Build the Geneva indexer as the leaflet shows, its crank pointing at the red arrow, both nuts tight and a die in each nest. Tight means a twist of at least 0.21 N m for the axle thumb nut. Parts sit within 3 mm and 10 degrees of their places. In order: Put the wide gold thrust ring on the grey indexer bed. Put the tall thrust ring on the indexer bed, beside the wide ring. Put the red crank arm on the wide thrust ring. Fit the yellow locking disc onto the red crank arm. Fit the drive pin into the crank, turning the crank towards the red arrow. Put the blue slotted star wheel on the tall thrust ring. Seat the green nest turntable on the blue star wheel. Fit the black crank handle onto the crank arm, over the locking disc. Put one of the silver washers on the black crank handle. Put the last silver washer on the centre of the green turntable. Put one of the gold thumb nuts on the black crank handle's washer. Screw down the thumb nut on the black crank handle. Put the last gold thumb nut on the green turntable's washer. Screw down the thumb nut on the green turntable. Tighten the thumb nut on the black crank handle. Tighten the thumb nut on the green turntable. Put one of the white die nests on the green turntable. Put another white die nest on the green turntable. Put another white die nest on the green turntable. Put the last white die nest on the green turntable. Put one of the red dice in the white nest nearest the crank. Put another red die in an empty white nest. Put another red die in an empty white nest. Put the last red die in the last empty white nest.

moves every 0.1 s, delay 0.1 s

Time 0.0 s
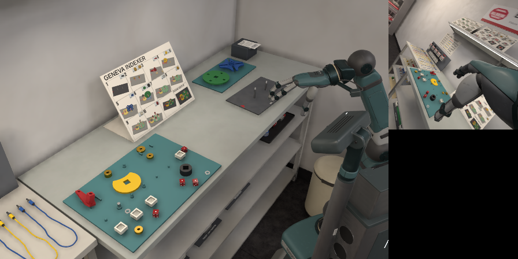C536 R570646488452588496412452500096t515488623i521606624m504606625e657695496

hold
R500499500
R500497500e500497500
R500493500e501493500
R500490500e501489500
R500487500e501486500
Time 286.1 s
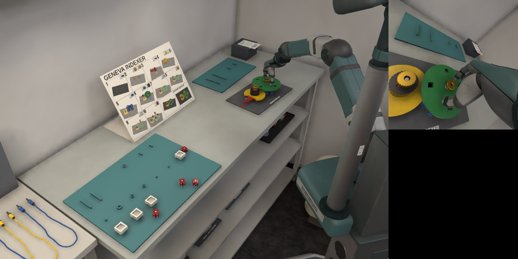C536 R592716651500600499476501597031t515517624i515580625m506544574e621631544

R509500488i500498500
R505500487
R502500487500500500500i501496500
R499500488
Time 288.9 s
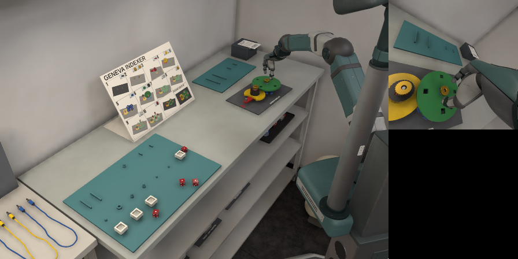C536 R589707651500600500476500597029t515516624i515577626m506544574e621629543

R500495500
R500498500
hold
hold
hold
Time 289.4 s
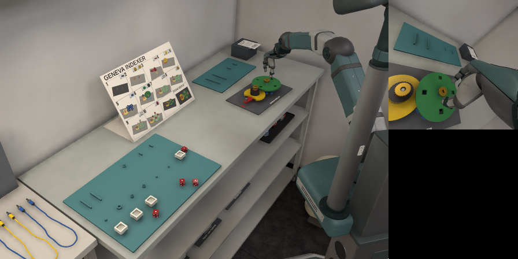C536 R589705651500600500476500597029t515516624i515577626m506544574e621628542

Rt500497501i501504501m499500505
Rt500489501i503513501m499501521
Rt500479500i505521500m499522542
Rt501476498i506520498m500555544
Rt501482497i506513498m501553528
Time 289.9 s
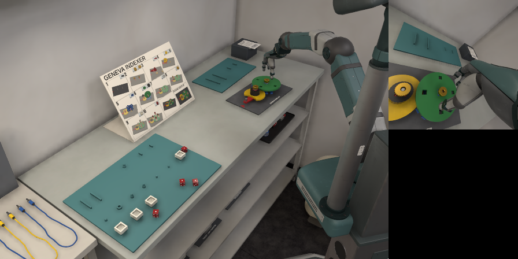C536 R589705651500600500476500597057t515501625i519594627m505553608e621628542

Ri504509498m502540508
Rt500496499i502505499m501518500
hold
hold
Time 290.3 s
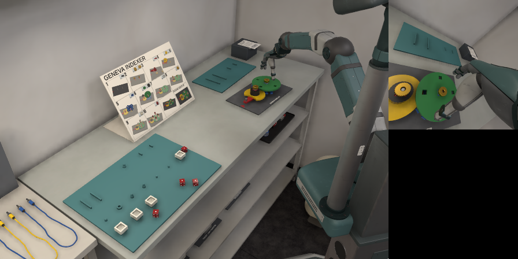C536 R589705651500600500476500597096t515488623i524606624m506604625e621628542

R500503501503495497500t500511502i500495501m500494500
R499506501505490493500t500518502i500488501m500488500
R498508501506487492500t500516501i500486501m500488500
R498508501507487492500t500511500i500489500m500488500
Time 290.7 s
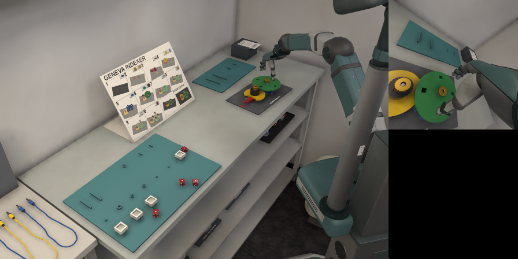C536 R589707652506600504466498594082t515500625i524597626m506597625e621628542

R498507500507487492500t500511500i500489500m500488500
R498507500507488492500t500514500i500489500m500488500
R498506500505491494500i500489500m500488500
R499504500503495496500t500503500i500490500m500494500
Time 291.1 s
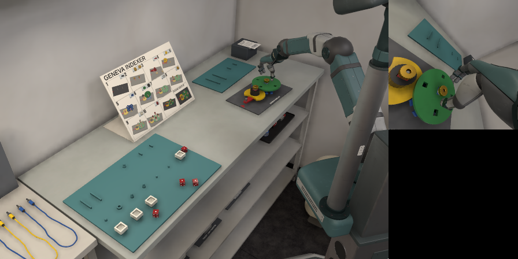C536 R589710653516597516450494586053t515515625i524582626m506582625e620628542

Rt500502500i500495500m500495500
Rt500500499i500499500m500499500
R499500500500500500500t500506499i500498499m500496499
Rt500502500m500499500
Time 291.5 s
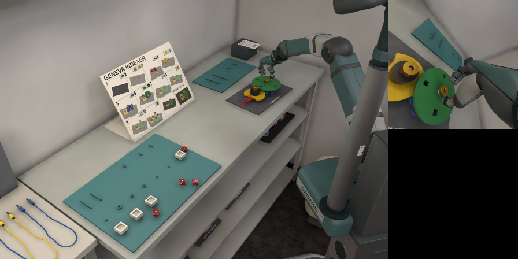C536 R589711653517597519447493585043t515518624i524576626m506577625e620628542

Rt500507499i500495499m500496499
Rt500501500i500499500m500499500
Rt500498500i500501500
Ri500502501m500501501
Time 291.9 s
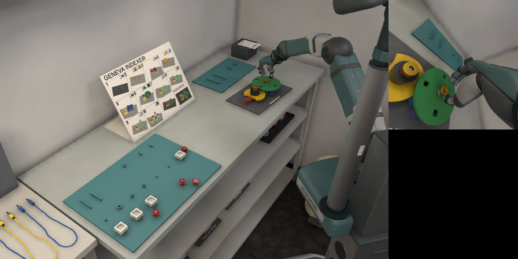C536 R589711653517597519447493584035t515523624i524572625m506574625e620628542

hold
hold
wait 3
R501508500t500502500i500498499m500498499
R501515500t500507499i500496499m500496499
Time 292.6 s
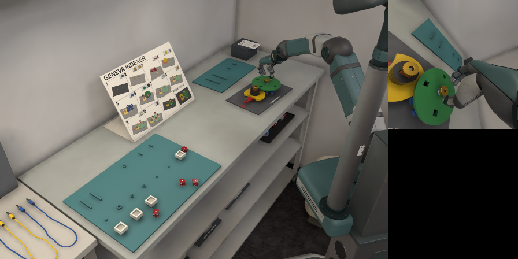C536 R589711653517597519447493584040t515520624i524574626m506575626e620628542

R500515500t500502500i500499500m500499500
R500508500t500504500i500498500m500498500
R500503500t500497501i500501501m500501501
hold
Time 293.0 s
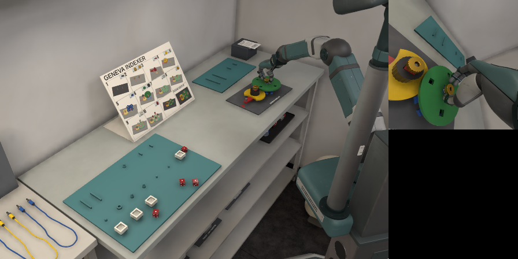C536 R589716653517597518447493584033t515524624i524571625m506572625e620629543

Rt500504500i500495500m500495500
R500500500t500512500i500487500m500487500
Rt500512500i500487500m500487500
Rt500502499i500500499m500500499
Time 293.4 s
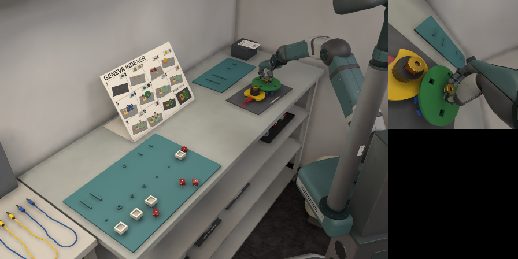C536 R589716653517597518447493584023t515527625i524564626m506564626e620630543

Rt501511496i499498498m500499497
Rt502523491i498493496m499494495
R500500500500501501500t503528489i498488496m499489495
R500500501499504503500
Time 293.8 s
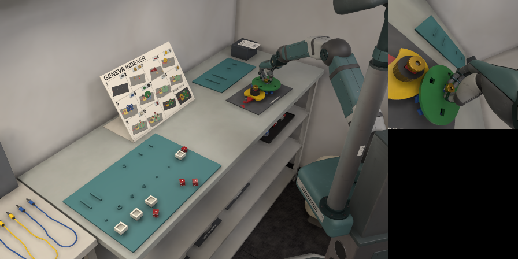C536 R589716653517597518447494585020t515529624i523564625m506564624e620630543

R500499502497507505500t503528489i498486495m500487495
R500500502497506505500
R500500502498505504500m500488495
R500500502498506505500t504528489
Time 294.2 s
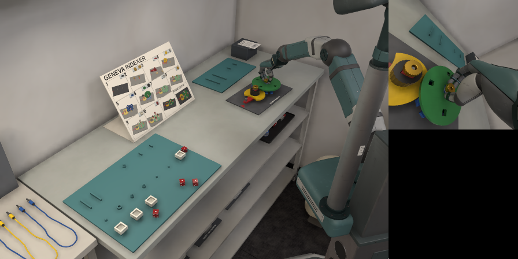C536 R589716653513598514454494589019t514529624i524564624m506563624e620630544

R501501502498508506500
R501501502498507505500
R500501502498505504500
R501501502498506505500
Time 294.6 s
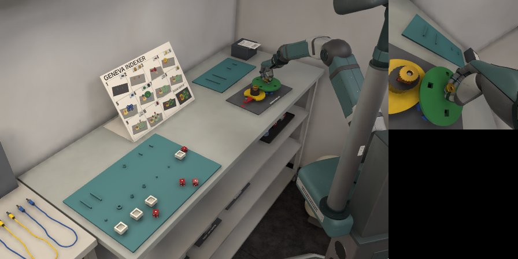C536 R589716653507599510463494593019t514529624i524563624m506563624e620631544

R501502502498508506500
R501502501499507505500
R501502501499505504500
R501502501499506505500
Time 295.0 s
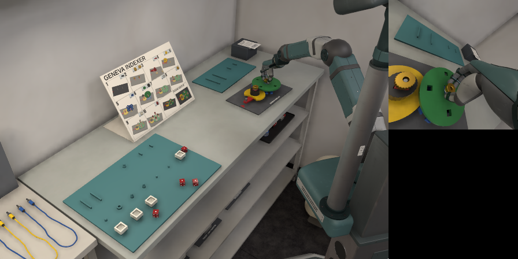C536 R589716653501600507472493596019t514529624i524563624m506563623e621631544

R501502501499508506500
R501502501499507506500
R501502501499505504500
R501502501499506505500
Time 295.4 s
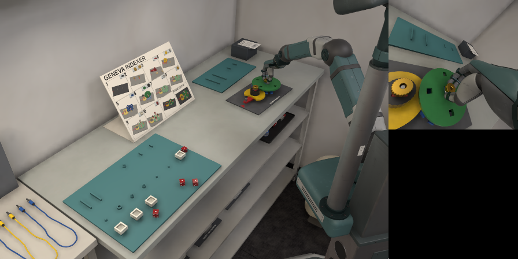C536 R589716653494600506482493598019t514529624i524563625m506563623e621630544

R501502501499508507500
R501502501499507506500
R501502501500505504500
R501502501500506505500
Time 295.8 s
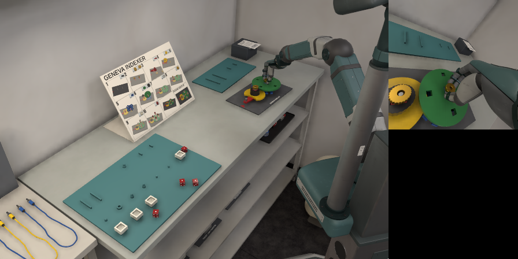C536 R589716653487599505491494599019t515529624i524564625m506563623e622630544

R501502501500508507500
R501502501500507506500t505529489m499490497
R501502501500505505500
R501502501500507506500
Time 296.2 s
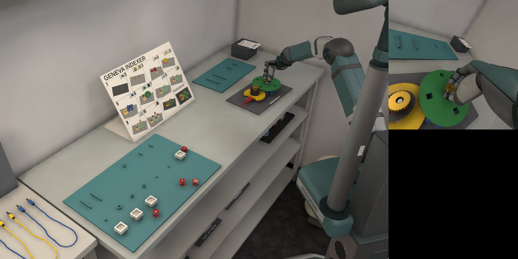C536 R590716653480598507500493600019t516529624i524564625m506562623e622629543

R501502501500508508500
R501502501501507507500
R500502501501504504500
R500501501500502502500t502529488m501492497
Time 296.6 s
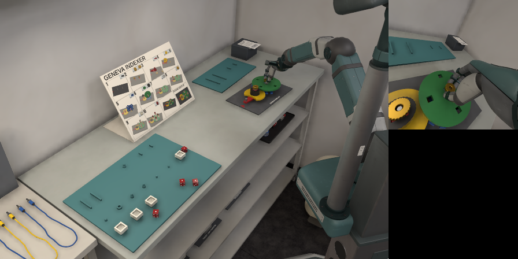C536 R590717653472596510511493599019t517529624i523564625m505562623e623628543

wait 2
R500500501
R499498501t500522492i499489496m500493498
Rt500508498i499496499m500498499
Rt500499500i500501500m500501500
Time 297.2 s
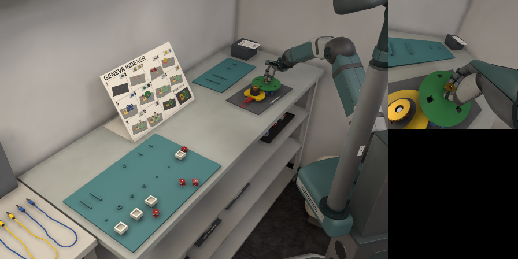C536 R590717653472595509512494599019t517529624i524564625m506562623e623628543

Rt500497500i500503500m500503500
Rt501496500i500505500m500505500
Rt500493500i500508500m500509501
R500500500t499494500i500505500
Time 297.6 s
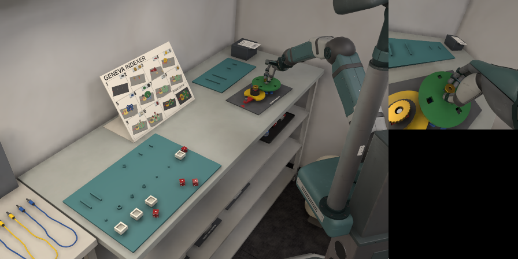C536 R590716653471595510512494599026t516525624i524567625m506565623e623628543

Rt499497500m500505501
Ri500501500m500502501
hold
hold
Rt499500500
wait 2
R500500500500497497500
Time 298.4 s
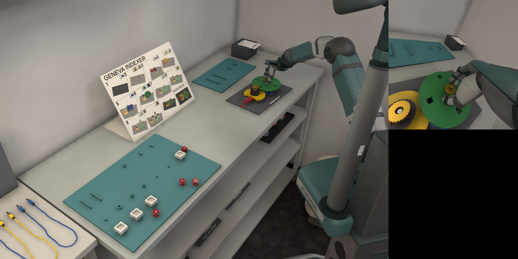C536 R590716653471595510512494599038t515520624i524573625m506573625e623628543

R499500500500494494500
R498499501500490491500
R498499501500487489500
R498500500501486488500
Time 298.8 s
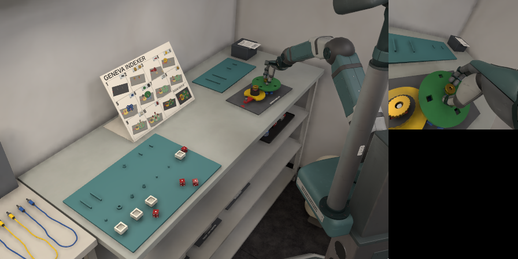C536 R589716653478597507503493600038t515520624i524573625m506573625e622629543

R498500500501486488500
R497499500502486489500
R497499500502486489500
R498500499503486489500
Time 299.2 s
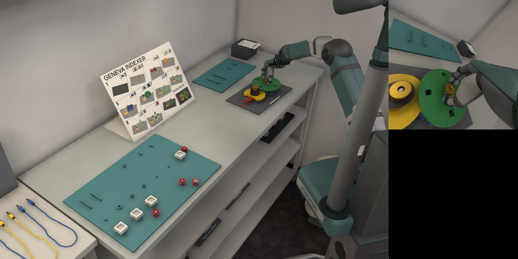C536 R589716653494600506481493598038t515520624i524573625m506573625e621630544

R499500499504486489500
R498500499504486489500
R498500499505487490500
R498500499504489492500
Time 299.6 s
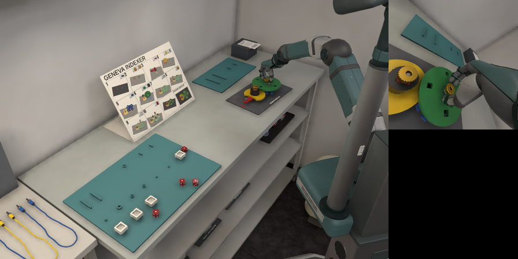C536 R589716653509599511460493591038t515520624i524573625m506573625e620630544

R499500499503492494500
R499500500502495496500
R500500500501497498500
hold
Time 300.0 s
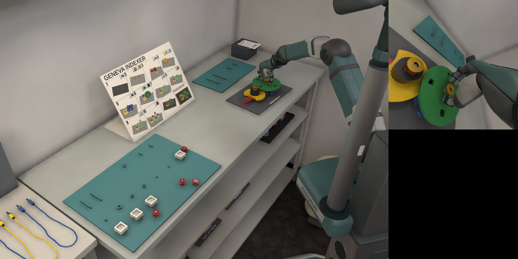C536 R589716653517597518448493585038t515520624i524573625m506573625e620630543

R500500499
R500500500500500500500t500505500i500496500m500495500
R500500500t500511500i500489500m500489500
Rt500511500m500489500
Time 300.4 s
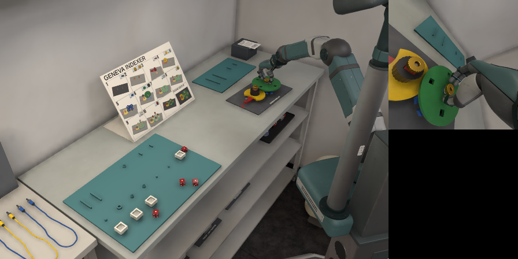C536 R589716653517597519447493585036t515521624i524572625m506572625e620630543

Ri500490500m500490500
Rt501506498i499501499m500500499
Rt502518494i498496497m500495496
Rt503529489i498491496m499490494
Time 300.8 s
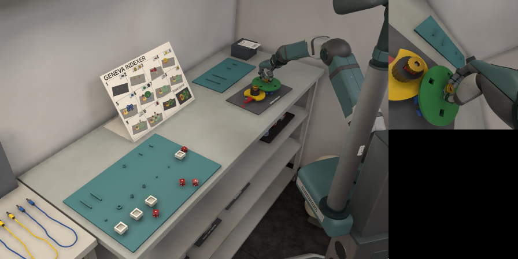C536 R589716653517597518447493585023t515527624i524564625m506564625e620630543

Ri498489496
Rt502528489i498486496m499487495
R499499502499504503500
R500500502497507506500
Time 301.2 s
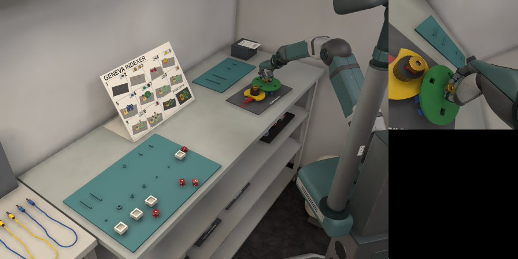C536 R589716653517597518448493585020t515529624i523564624m505563624e620630543

R500500502497507505500
R500500502498505504500
R501501502498506504500
R501501502498508506500
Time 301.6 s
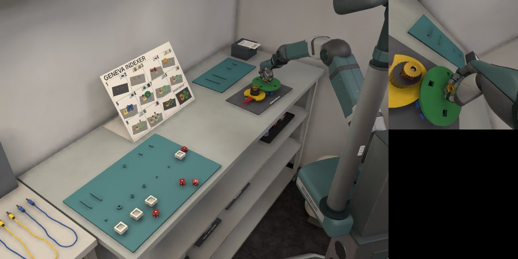C536 R589716653511599513456494590019t513529624i523563624m505563624e620630544

R501501502498507505500
R501501502499505504500
R501501502499506505500
R502502502498508506500
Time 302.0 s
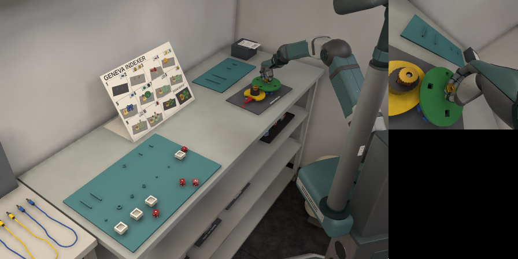C536 R589716653506599509465493593019t513529624i523563624m505563624e620631544

R501502502498507505500
R501502502499505504500
R501502502499506505500
R502502501498508506500t506528489
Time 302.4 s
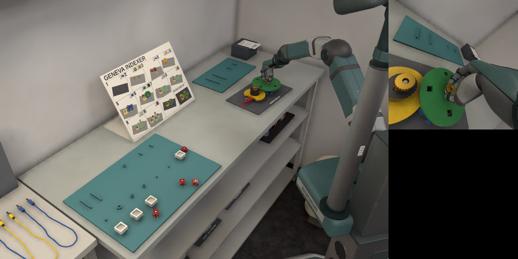C536 R589716653499600507474493596019t513529624i523563625m505563624e621631544

R502502501499507505500
R501502502499505504500
R501502501499506505500
R501502501499508507500
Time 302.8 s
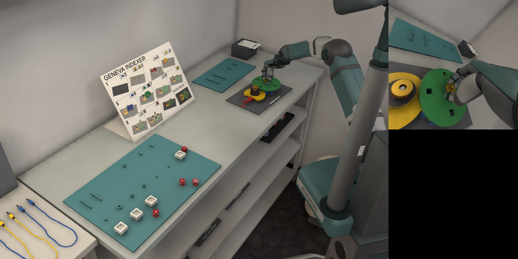C536 R589716653493600505483494598019t514529624i523563625m505562624e621630544

R501502501499507506500
R501502501500505505500
R501502501500506505500
R501502501500508507500
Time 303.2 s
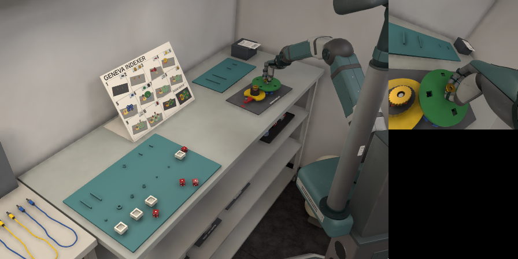C536 R589716653486599506493493599019t514529624i523564625m505562624e622630544

R501502501500507506500
R501502501500505505500
R501502501500506506500
R501502501500508507500
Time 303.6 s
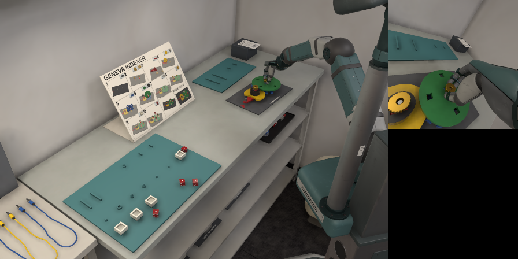C536 R589716653478597507503493600019t515529624i523564625m505562624e622629543

R501502501500507507500
R501502501500505504500
Rt504528489i498486495m501490496
R500502501500501501500
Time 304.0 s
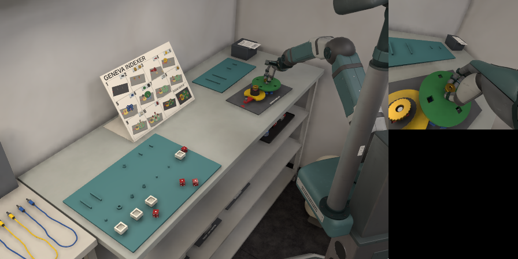C536 R590717653472596509511494599019t515529624i523564625m505562623e623628543

hold
hold
R500500501
R500499501t502522493i498489497m499492498
Rt501507498i499496499m500497499
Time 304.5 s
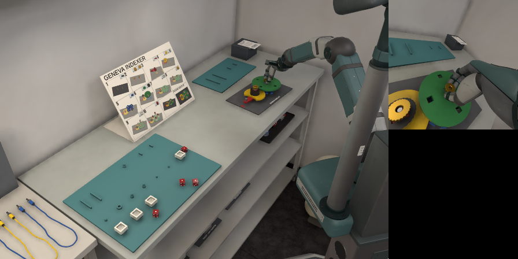C536 R590716653472595509512494599019t515529624i524564625m507562623e623628543

R500499501t500499500i500501500m500501500
Rt500497500i500503500m501503500
Rt500496500i500505500m500505500
Rt500494500i500508500m500509501
Rt501494500i500506500
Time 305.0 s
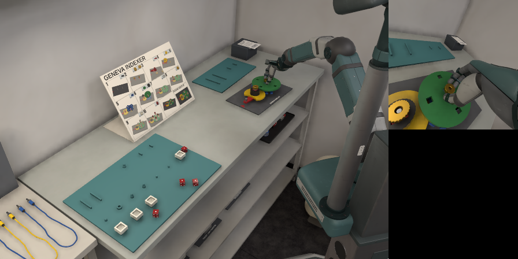C536 R590716653471595509512494599026t515525624i524567625m507565624e623628543

Rt501497500
hold
hold
Rm500500501
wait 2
R499500500500497497500
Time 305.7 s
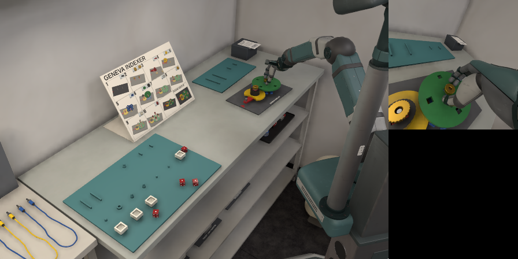C536 R590716653471595510512494599037t515520624i524573625m506573625e623628543

R499499500500493494500
R498499501500490491500
R498499501500488489500
R498500500501487488500
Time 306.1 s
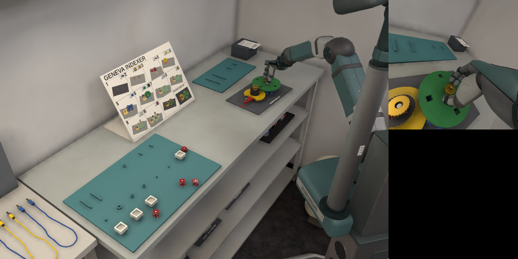C536 R590716653478597507503493600037t515521624i524573625m506573626e622629543

R497500500501486488500
R497500500502486488500
R498500500502486489500
R498499499503486489500
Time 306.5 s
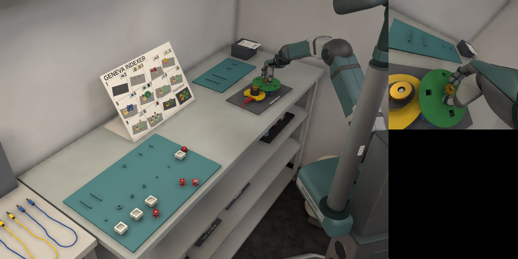C536 R589716653494600506481493598037t515521624i524573625m506573626e621630544

R498499499504486489500
R498500499505486489500
R498500499505486490500
R499500499504489492500
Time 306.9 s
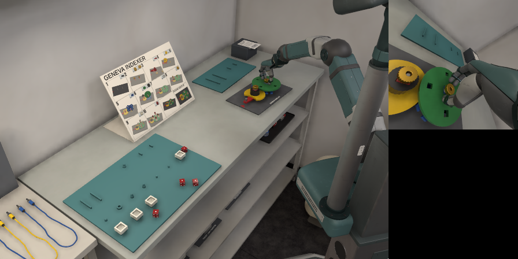C536 R589716653509599512460493591037t515521624i524573625m506573626e620630544

R499500499503492494500
R499501499502495496500
R499501500501497498500
R500500500
